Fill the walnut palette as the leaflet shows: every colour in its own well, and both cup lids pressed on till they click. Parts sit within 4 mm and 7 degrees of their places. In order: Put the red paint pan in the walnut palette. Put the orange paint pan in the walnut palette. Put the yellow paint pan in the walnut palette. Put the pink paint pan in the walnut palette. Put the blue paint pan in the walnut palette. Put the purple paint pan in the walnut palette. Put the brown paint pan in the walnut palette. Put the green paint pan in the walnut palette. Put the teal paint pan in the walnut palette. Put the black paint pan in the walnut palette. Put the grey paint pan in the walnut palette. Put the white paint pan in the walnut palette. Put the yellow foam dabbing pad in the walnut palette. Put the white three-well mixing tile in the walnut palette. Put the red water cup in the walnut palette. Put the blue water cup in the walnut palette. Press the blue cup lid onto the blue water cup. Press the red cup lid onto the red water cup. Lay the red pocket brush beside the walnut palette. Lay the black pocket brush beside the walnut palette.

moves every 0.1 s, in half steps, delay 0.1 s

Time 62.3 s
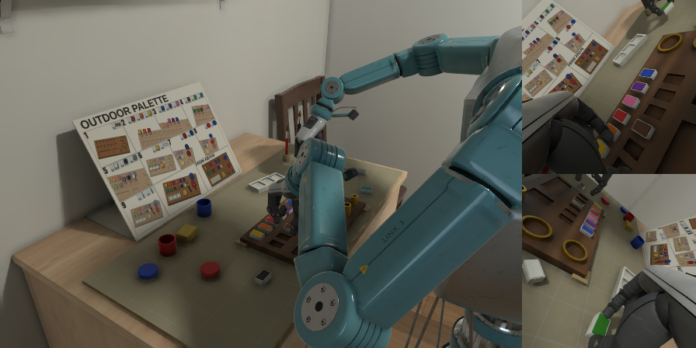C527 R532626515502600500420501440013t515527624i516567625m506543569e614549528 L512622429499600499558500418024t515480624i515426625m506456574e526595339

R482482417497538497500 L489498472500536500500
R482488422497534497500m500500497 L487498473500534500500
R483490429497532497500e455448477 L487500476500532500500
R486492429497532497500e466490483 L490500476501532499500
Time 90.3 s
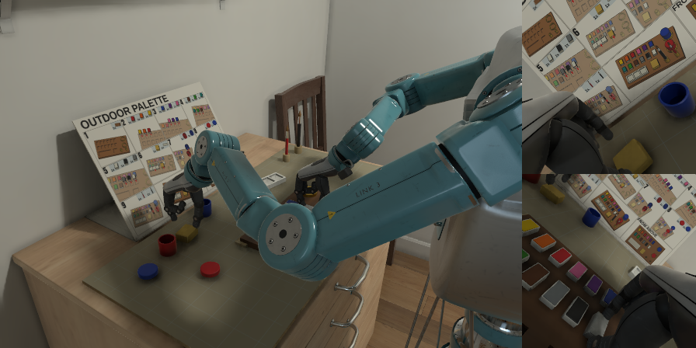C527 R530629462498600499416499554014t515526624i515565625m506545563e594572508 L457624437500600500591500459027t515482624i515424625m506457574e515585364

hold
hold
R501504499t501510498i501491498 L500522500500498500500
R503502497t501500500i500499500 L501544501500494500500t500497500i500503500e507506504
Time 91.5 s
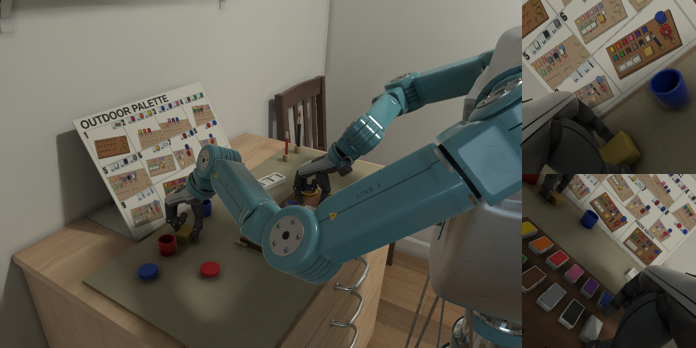C527 R529626463499600499416499554023t515520624i515572626m506544566e594571509 L457632438500600500592500461018t515476625i515430626m506457574e516586364

R448482578501514499500t500493500m500500505e500474514 L525472503500516500500t501482495i502517495m500500497
R446488579501518499500e497482506 L542470506500530497500t502481495i502517495m500500497
R446494579500520500500m500500502e492486500 L557474506500538497500m500500497
R445498581500520500500 L565478508500540497500i502517495m500500497
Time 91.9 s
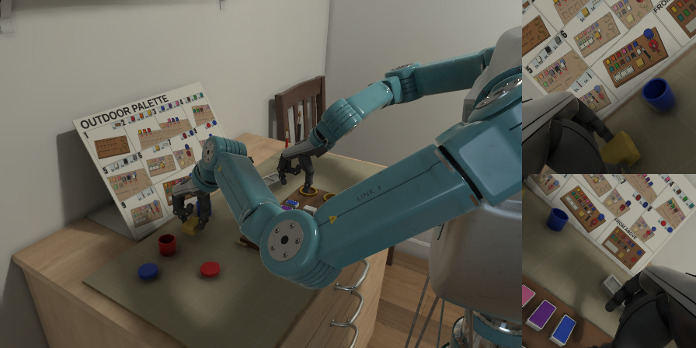C527 R519622478500600500422500562035t515513625i515581626m506544573e593565512 L462626438500600500587500451016t515475624i515432625m506456571e515586361

R445504581500516500500m500500501 L568484508500540497500m500500497
R448506578500512500500 L568486508500540497500
R456516566 L568488508500538497500m500500497
R465522552 L569490510500538497500
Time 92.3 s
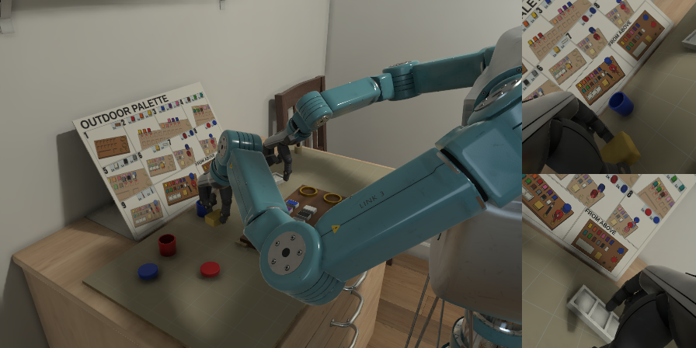C527 R508622495501600499430501571036t515512624i515581626m506544574e591563510 L476622440501600500569499428016t515475624i515432625m507456567e516587354

R480518531501500501500 L569494510497540497500
L569494510497540497500m500499498
L569494510500538497500
L569496510500538497500
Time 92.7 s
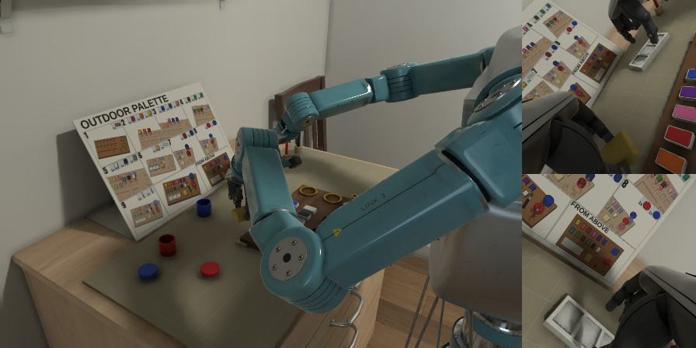C527 R503625502500600499431501572036t515512624i515581626m506544574e589564508 L491620442502600498546498411016t515475624i515432625m507456564e516587352

L569500510500540497500
L569500510499540499500
L569500510497538497500
L569500510497538497500
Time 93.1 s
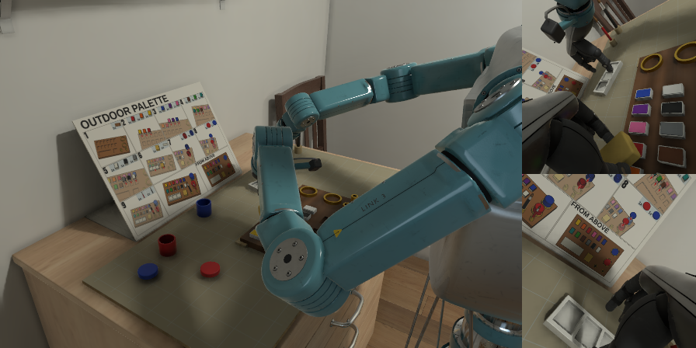C527 R503625502500600500431500572036t515512624i515581626m506544574e589564508 L506620444502600497519497402017t515475624i515432625m507455563e516588352

L569502510500540497500
L568504511500540497500
L568506511499538499500
L569508510499538499500
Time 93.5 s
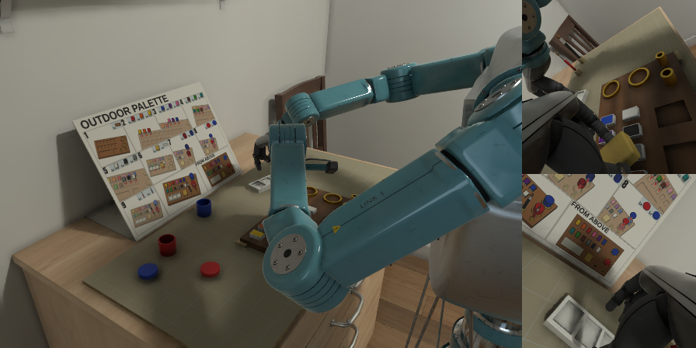C527 R503625502500600500431500572036t515512624i515581626m506544574e589564508 L521620446503600496490496401017t515475624i515432625m507455563e517588355

L569512510499538499500
L565514508499538499500
L555520507499540499500
L542526506499536499500
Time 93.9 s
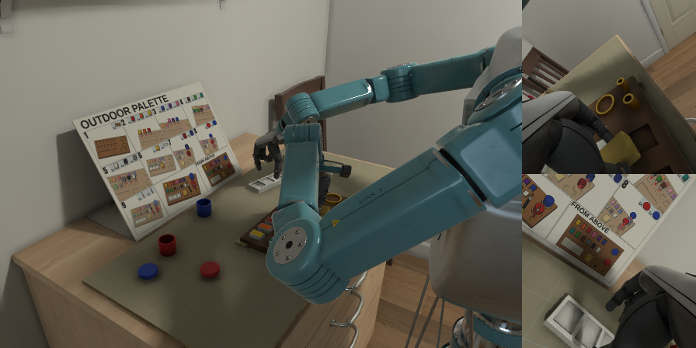C527 R503625502500600500431500572036t515512624i515581626m506544574e589564508 L535623448501600494463495407017t515475624i515432625m507455563e518589360

L524518504499522499500
hold
hold
hold
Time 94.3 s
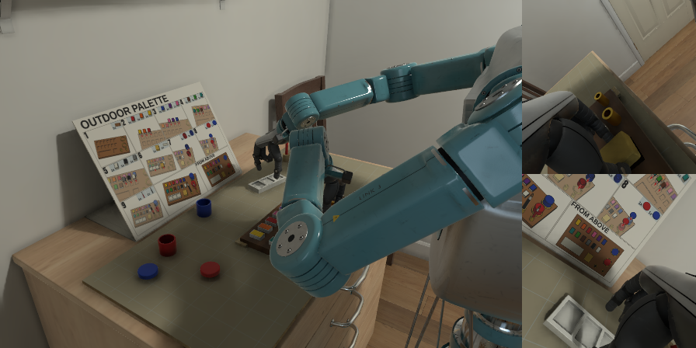C527 R503625502500600500431500572036t515512624i515581626m506544574e589564508 L541626449501600493447494415017t515475624i515432625m507455563e519590364

L500506500500502500500
L500512500500504500500
L500510503
L499506504
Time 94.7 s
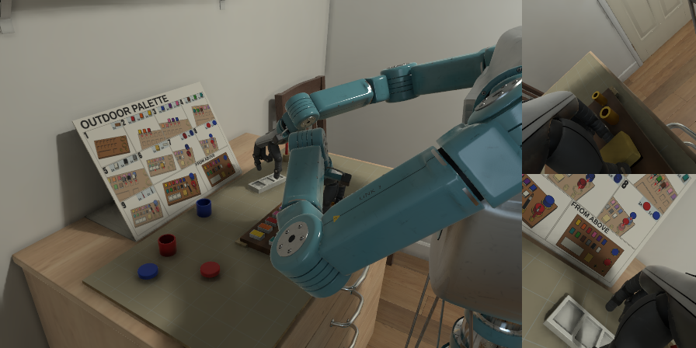C527 R503625502500600500431500572036t515512624i515581626m506544574e589564508 L541628449501600493446494416017t515475624i515432625m507455563e519590364

L500506500507500501500
L500508494514500503500
L500506494513500501500
hold
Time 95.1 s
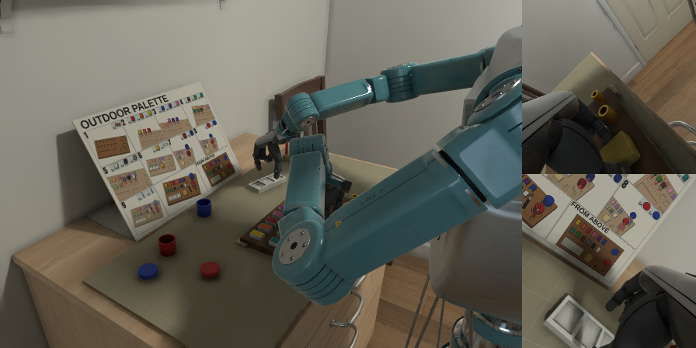C527 R503625502500600500431500572036t515512624i515581626m506544574e589564508 L541629449500600499446499416017t515475624i515432625m507455563e520591361

Lt500481495
hold
hold
R500522500 L499500499t501490498i502509498
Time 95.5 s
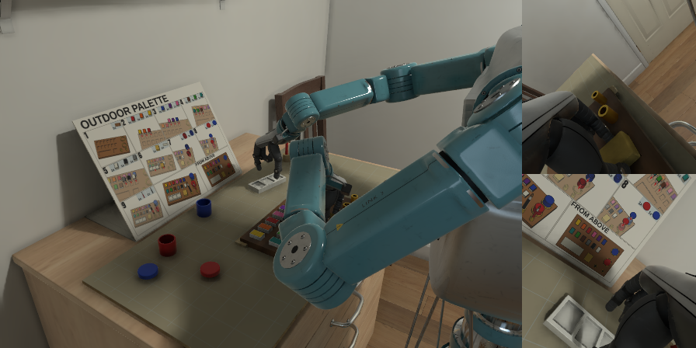C527 R503625502500600500431500572036t515512624i515581626m506544574e589564508 L541629449500600500445500416016t515475624i515432625m507455563e520592360

R500542500t500503500i500497500e497512489 Lt501500500i500501500
R501540501t500505500i500495500 L497500497t501501500i500499500
R500524500 L499498499t500502500i500499500
Rt500504500i500494500 Lt500502500i500499500
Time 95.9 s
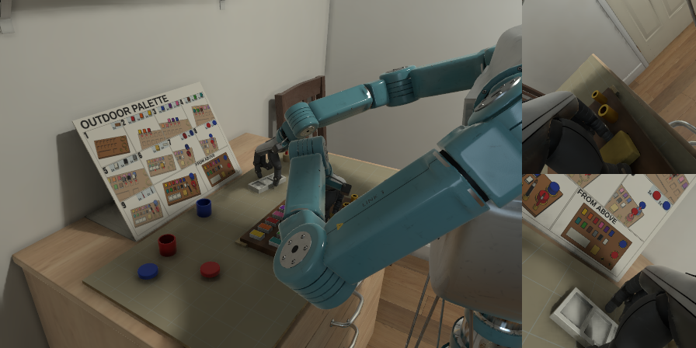C527 R503632502500600500431500572031t515515625i515578626m506544574e589566507 L541629448500600500445500416019t515476624i515429625m507455563e520592359

Rt500504500i500494500 L500496500t500503500i500499500
Rt500504500i500494500 L500480500t500506500i500495500m500501504
Rt499500500i500498500 L496462499t500505500i500495500m500500506
Rt500507499i501492498m500500499 L472460492m500500506
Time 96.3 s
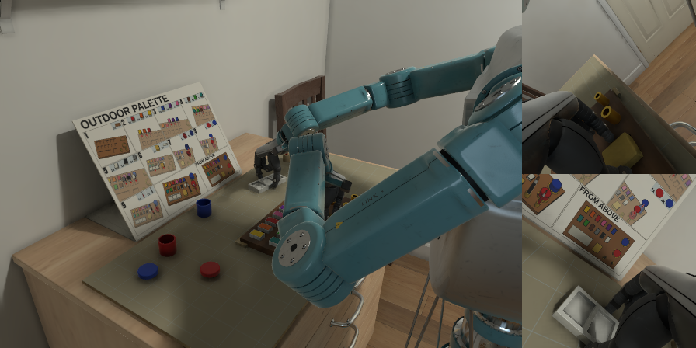C527 R503633502500600500431500572026t515518625i515574626m506544574e589567506 L540626448500600500446500416025t515481624i515426625m507456565e520591360

Rt501514497i502485496m500500497 L445470484500498500500m500500506
Rt501519496i502481495 L426484480499490499500t500503500i500498500m500501505
R500496500i502483496m500500497 L421492480500482500500
R500486500t502520496i502482496m500500497 L419496479500472500500t500502500
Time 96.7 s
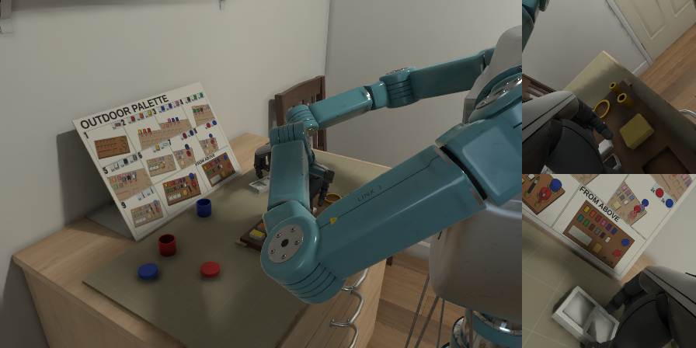C527 R503633502500600500431500572025t515518624i515572625m506544571e589567506 L528621445500600500450500414029t515484624i515423625m507457573e516587357

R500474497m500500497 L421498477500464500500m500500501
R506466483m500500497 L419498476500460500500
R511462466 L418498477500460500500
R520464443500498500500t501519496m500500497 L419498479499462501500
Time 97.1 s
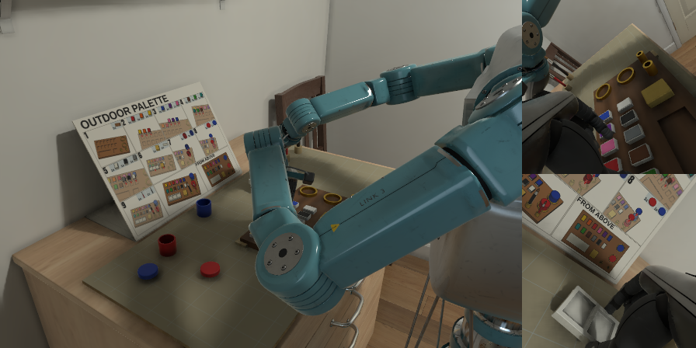C527 R504627500500600500431500572024t516519624i516572625m506544568e589565508 L511620440501600500474500404030t515485624i515422625m507457574e514585350

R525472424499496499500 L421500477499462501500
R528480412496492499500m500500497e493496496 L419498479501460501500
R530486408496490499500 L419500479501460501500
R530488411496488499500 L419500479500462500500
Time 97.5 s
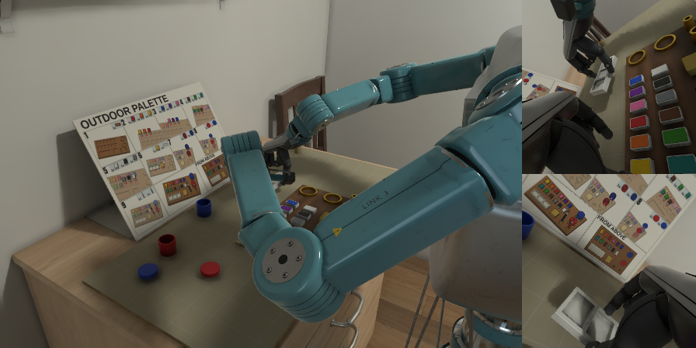C527 R509622483500600498428501569024t515519624i516572625m506544565e589564508 L494620436500600500502500400030t515485624i515422625m507457574e514583345

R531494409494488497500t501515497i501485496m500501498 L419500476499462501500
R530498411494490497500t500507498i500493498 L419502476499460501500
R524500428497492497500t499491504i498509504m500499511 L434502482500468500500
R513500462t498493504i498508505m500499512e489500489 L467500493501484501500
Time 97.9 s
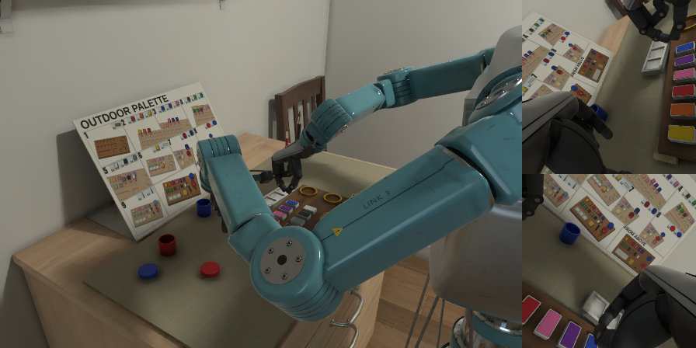C527 R516620464501600495422504563000t516539620i517552621m506545563e586566504 L477620431501600500530500405030t515485624i515422625m507457574e513582343

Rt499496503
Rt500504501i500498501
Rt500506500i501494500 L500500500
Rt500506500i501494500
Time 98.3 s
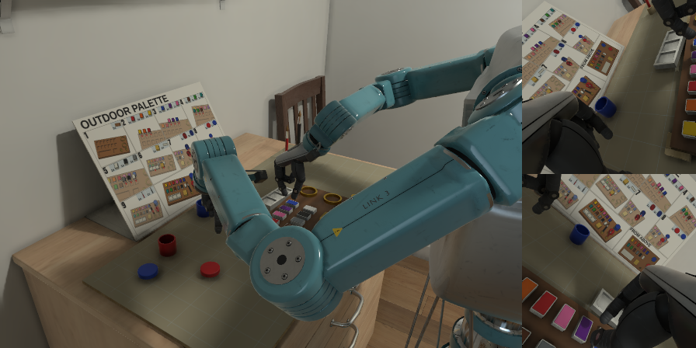C527 R517620462502600495422504562002t515534624i516559626m506544574e585566503 L475620431500600500534500406030t515485624i515422625m507457574e512581344

R500500500t500505500i501494500
R496500507501500501500t500496500i499505500
R484504530506498503500t500489500i499512500
R473508555510498504500i499512499
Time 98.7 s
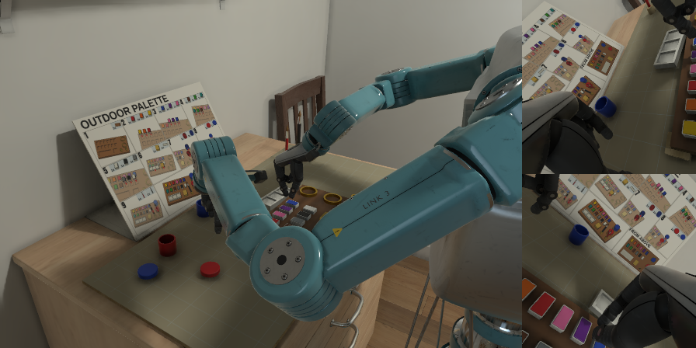C527 R516620463501600496422503562000t515537625i516556626m506544574e585566503 L475620431500600500534500406030t515485624i515422625m507457574e512581344

R465512572
R462518578503500500500
R465528572e506496508
R472536557
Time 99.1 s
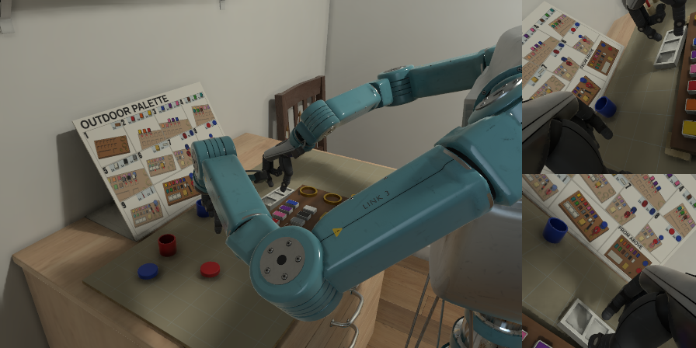C527 R508624478500600500421500562012t515528624i515566625m506544574e587566506 L475620431500600500534500406030t515485624i515422625m507457574e512581344

R484536533
R493532513
R494522506
R490512507
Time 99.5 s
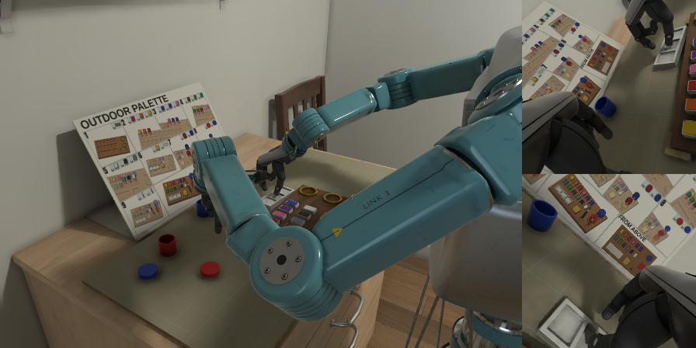C527 R505631484500600500421500562013t515528624i515566625m506544574e587567505 L475620431500600500534500406030t515485624i515422625m507457574e512581344

R483504511
R479504516
R476504518
R479502518t501499499i500504500
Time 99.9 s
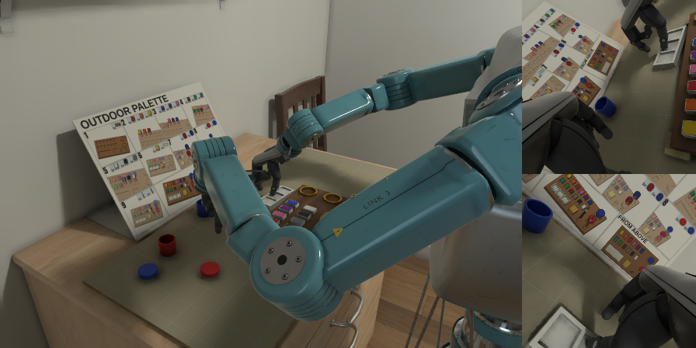C527 R502631487500600500421500561016t515524625i515566625m506544574e586567504 L475620431500600500534500406030t515485624i515422625m507457574e513581344

R489494511t501493499i500510500
R501486501t501486499i500514500
R513476490t500488500
R520472483t500494500
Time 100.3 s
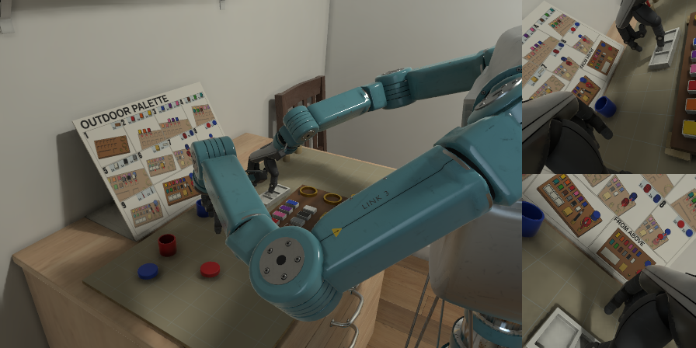C527 R500629488500600500421500562031t516515624i515578625m506544574e585567503 L475620431500600500534500406030t515485624i515422625m507457574e512582344

R523478483e507488516
R520486486t500501500
R514492489
R510496493
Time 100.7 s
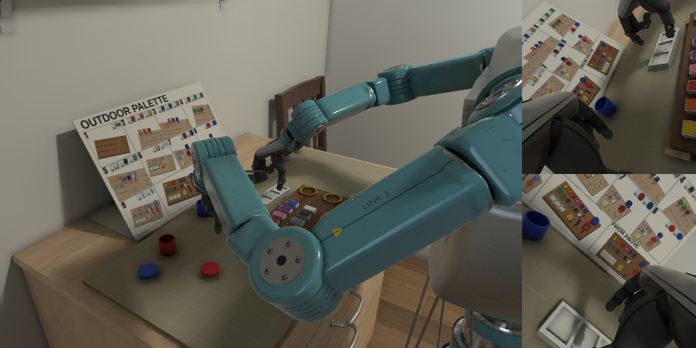C527 R505625485500600500421500562035t516512624i515581625m506544574e587565506 L475620431500600500534500406030t515485624i515422625m507457574e512582344

hold
hold
hold
R503524497500498500500 L480482494500492500500
R504546496500494500500t500503500i500497500 L460466489500484500500
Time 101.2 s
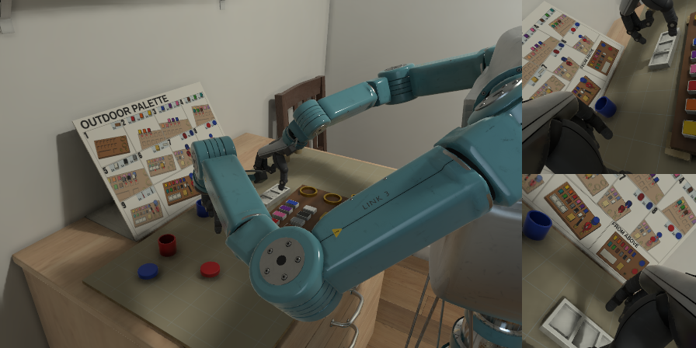C527 R505625484500600500421500562035t516512624i515581625m506544574e587565507 L475620431500600500534500406030t515485624i515422625m507457574e512582344

R503542497t500505500i500495500 L438470483500474500500
R500524500 L426486480500468500500
Rt500504500i500495500 L422502479500464500500
Rt500499500i500496500 L425516479500464500500
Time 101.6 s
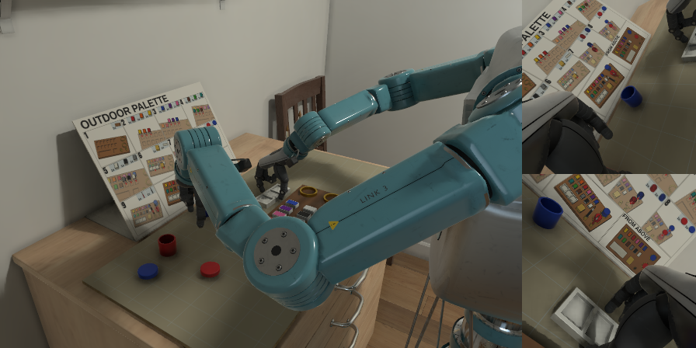C527 R506632484500600500420500559030t516516624i515577625m506544574e588568505 L463615427500600500549500413030t515485624i515422625m507457574e510578345

Ri500496500 L438534483499470501500
Ri500496500 L455544489499478501500
Rt500504500 L476530493
Rt500512499i501491498m500500497
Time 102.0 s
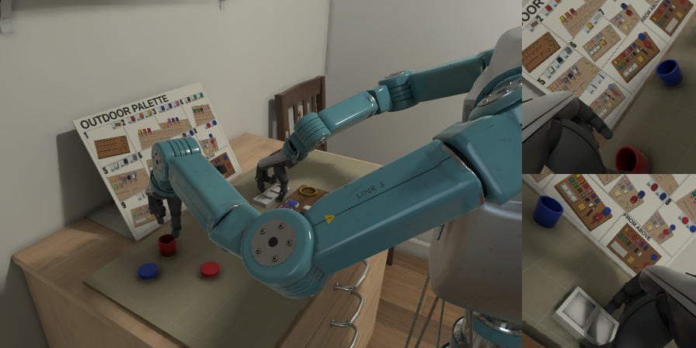C527 R506633484500600500420500560029t516515624i515573625m506544574e588569505 L449621424501600500567499426030t515485624i515422625m507457574e510579349

Rt501519497i502485496
R500498500t501518497i502483496m500500497
R501488496t501519496i502482495m500500497 L500502500
R503476492i502482496m500500497
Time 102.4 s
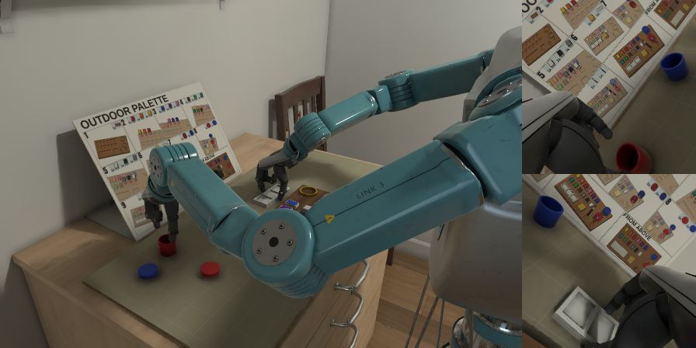C527 R506633484500600500420500560025t516518624i516571625m506544572e588569505 L449622423500600500568500427030t515485624i515422625m507457574e510579350

R508466477497500500500m500500497
R516462462497498500500m500500497e496482504
R523464441496496499500e490482499
R530470422m500500497
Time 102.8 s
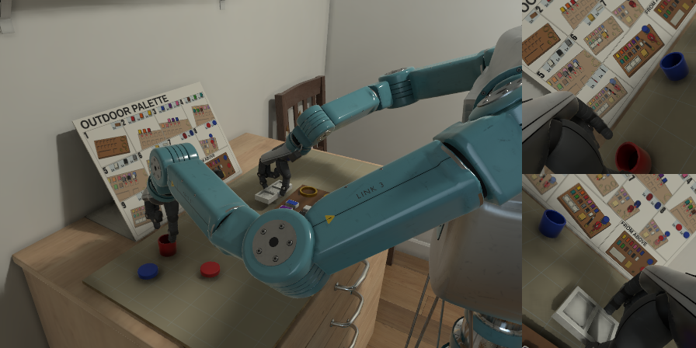C527 R508626479500600499419500559025t515518624i516572625m507544568e588566506 L449622423500600500568500427030t515485624i515422625m507457574e510579350

R534478412496496496500
R535482411494496497500m500500497
R535488411494496497500
R534494409494496497500
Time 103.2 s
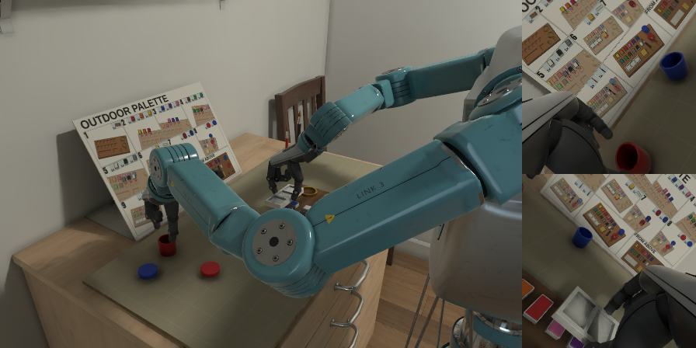C527 R515621461501600496418503557025t515518624i516572625m507544565e585566503 L449622423500600500568500427030t515485624i515422625m507457574e510579350

R534500409494494497500t502518497m500501499e476512462
R535506411e477512458
R534512415497496497500e479518453
R531516421e483522452
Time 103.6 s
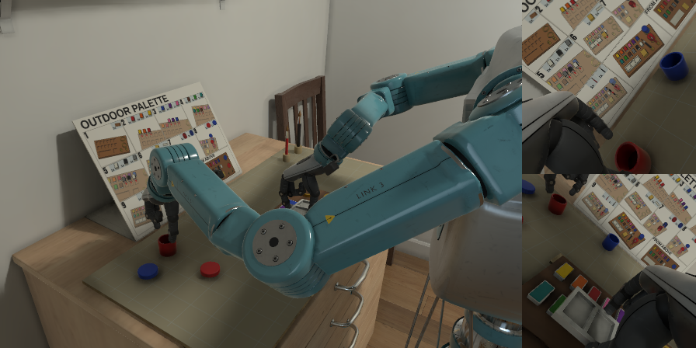C527 R522621442503600492416506554025t515518624i516571625m507545563e580569495 L449622423500600500568500427030t515485624i515422625m507457574e510579350

R524524439e490522459
R516526459499500499500e496518470
R507520479
hold
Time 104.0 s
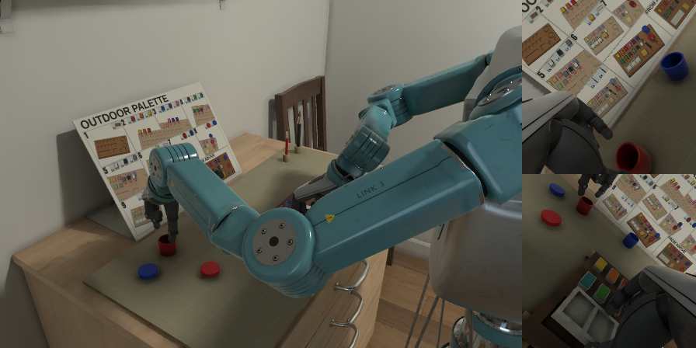C527 R527626429504600491416508553025t516518624i516571625m507545563e578574486 L449622423500600500568500427030t515485624i515422625m507457574e510579350

hold
hold
R500506500
R500512500501500501500
R501510504503500500500
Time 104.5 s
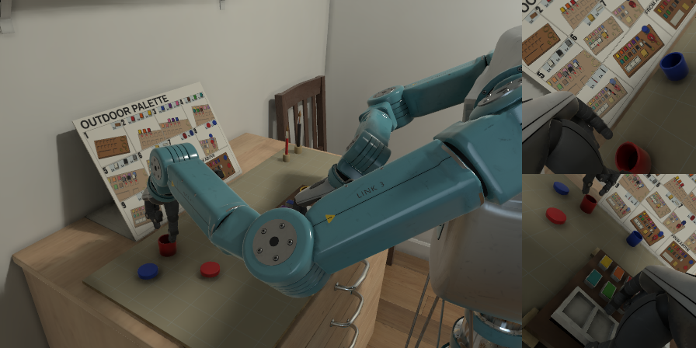C527 R527627428504600491416508553025t516518624i516571625m507545563e578575485 L449622423500600500568500427030t515485624i515422625m507457574e510579350

R501506504
R499502504506500497500
R494502500510500496500e496506482
R499504496511500503500e503520480
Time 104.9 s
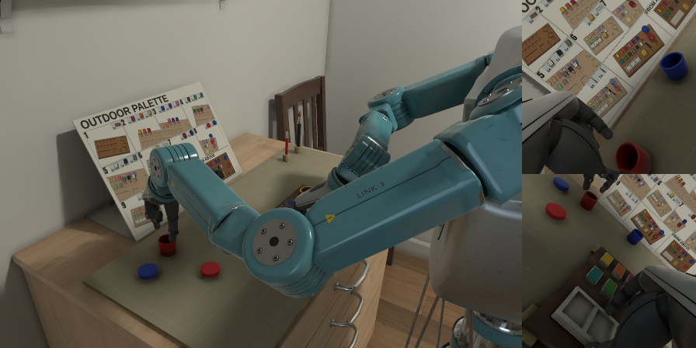C527 R527629429505600494416507553025t516518624i516571625m507545563e578575485 L449622423500600500568500427030t515485624i515422625m507457574e510579350

R504506496510500513500e513530484
R504506496
hold
hold
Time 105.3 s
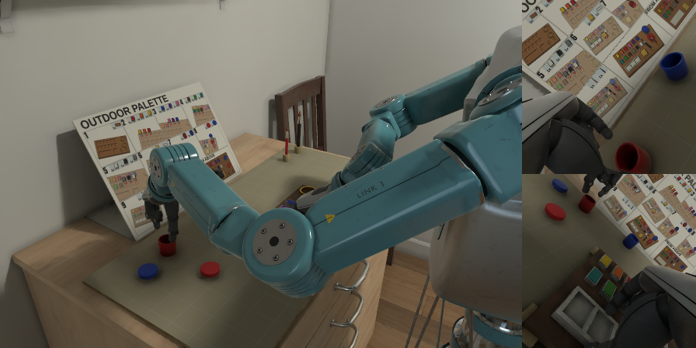C527 R527629428500600500415500553026t516517625i516571625m507545563e579579481 L449622423500600500568500427030t515485624i515422625m507457574e510579350

R503504497500500500500t501515498i501487497e503508497 L501522501500498500500
R503502497t500505499i500496499e507514496 L503542500t500497500i500503500
Rt500499500i500501500 L503540500t500495500i500505500
Rt500498500 L500522500t500495500i500505500
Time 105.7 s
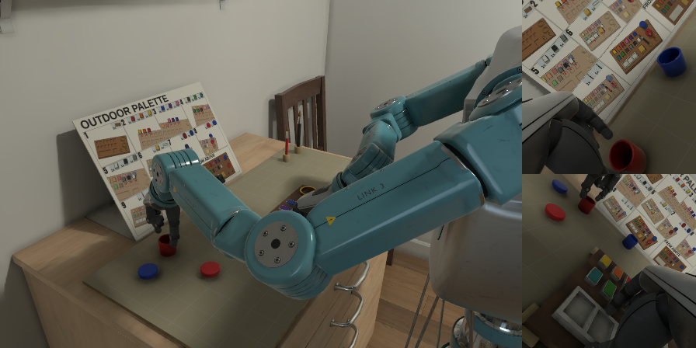C527 R527629428500600500416499554026t516518625i516572625m507545563e580580481 L449626423500600500569500427030t515484624i515423625m507457574e511580350

Rt500498500i500501500 Lt500496500i500505500
R503498500t500497500i500502500 Lt500496500i500505500
R501482504t500494500i500507500m500500502 Lt500496500i500506500
R499462513i500509500m500499506 L501498501t500499500i500501500
